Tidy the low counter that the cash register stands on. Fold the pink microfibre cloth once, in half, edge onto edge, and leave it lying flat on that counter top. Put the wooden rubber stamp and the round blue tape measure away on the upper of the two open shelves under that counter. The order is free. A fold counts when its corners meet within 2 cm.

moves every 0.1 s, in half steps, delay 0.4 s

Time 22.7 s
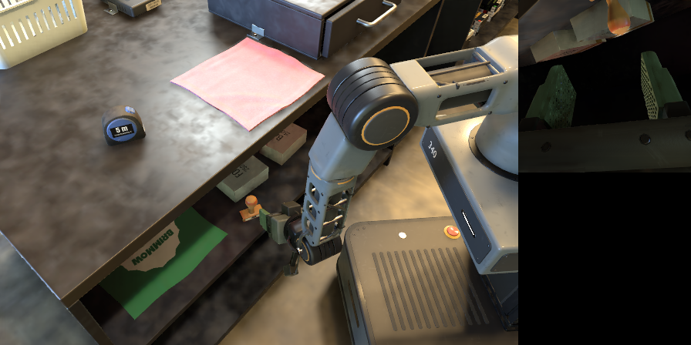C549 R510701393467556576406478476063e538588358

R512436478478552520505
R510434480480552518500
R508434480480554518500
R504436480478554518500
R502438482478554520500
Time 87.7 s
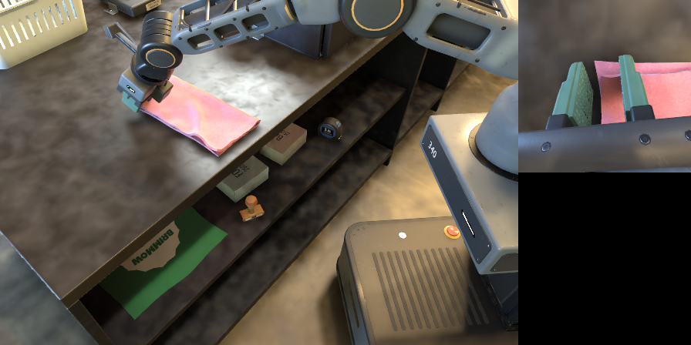C549 R437636417454584528549498587019e540568391

R502500506
R504500506
hold
hold
hold
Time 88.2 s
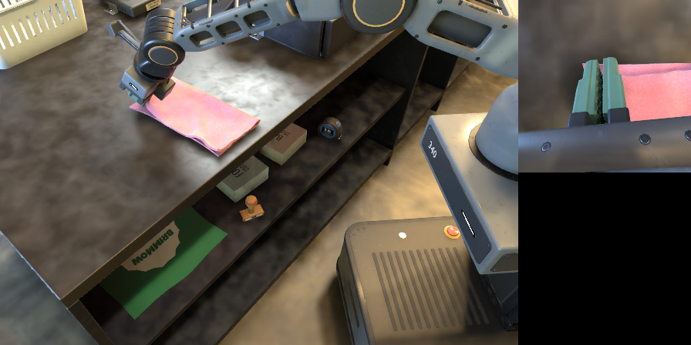C549 R438636418454584528549498587003e541568391

R498490500
R496480500502500500500
R488474498
R480478496
R478496496
R482514498
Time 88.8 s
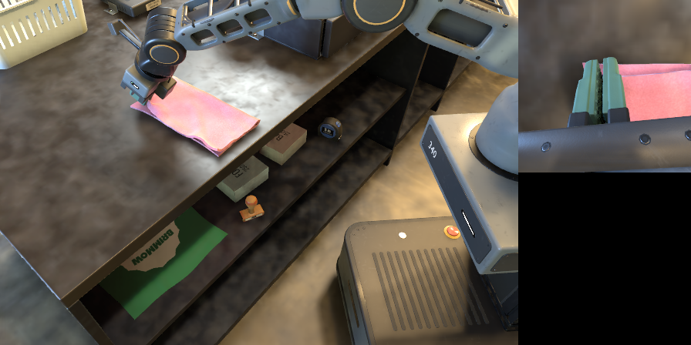C549 R438635419454584529549498587003e541567391

R488522498
R492518498
R498510500
R500504500
hold
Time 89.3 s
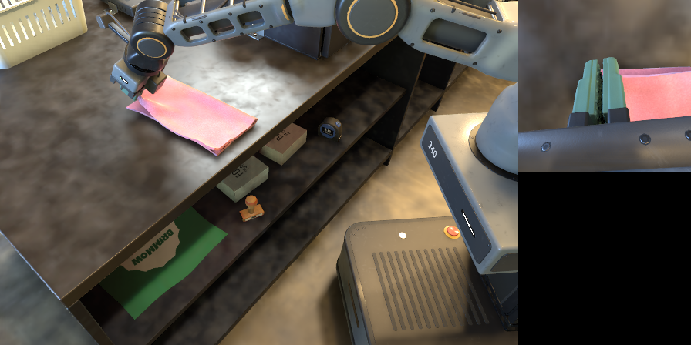C549 R433634418454584529549497587003e539574391

hold
R500500500498498500511
R500498500498498500515
R500488498
R502476494500500500526
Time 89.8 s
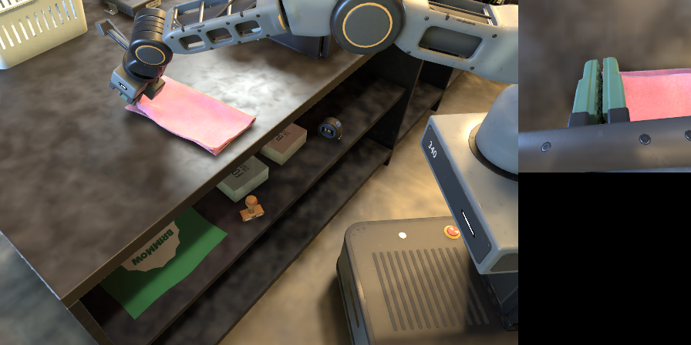C549 R433635418454584529549497587003e538575391

R506460486
R512448474498502498520
R528448452490506490500
R546456432482510480516
R558462416478512476500
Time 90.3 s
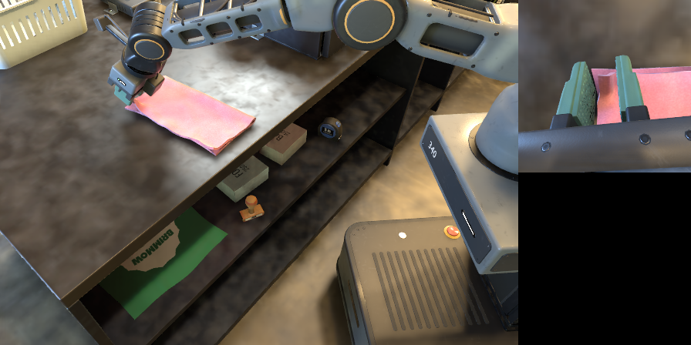C549 R434631417453584528549498587031e539571391

R562466406476514474517
R564468402474514474500
R564468402474514474517
R566466402476514474500
R564466404476514474513
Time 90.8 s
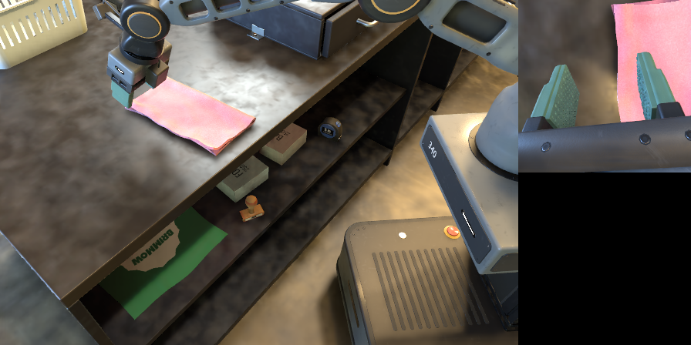C549 R445619398469593518556502583065e544557384

R558470414478512476500
R548474426480510480503
R534480446486508486500
R522488468490506490500
R512496486
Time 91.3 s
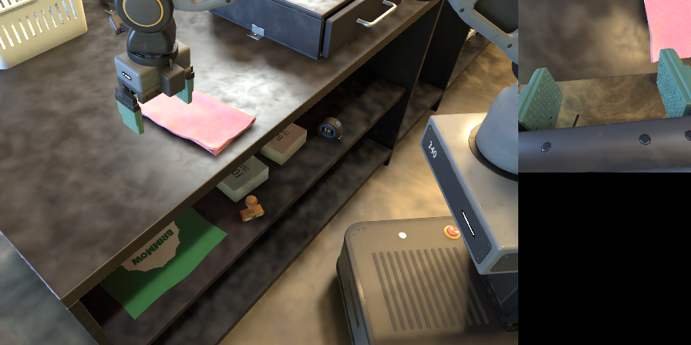C549 R462610374492600500566506575091e550548377

hold
R500500498
hold
hold
hold
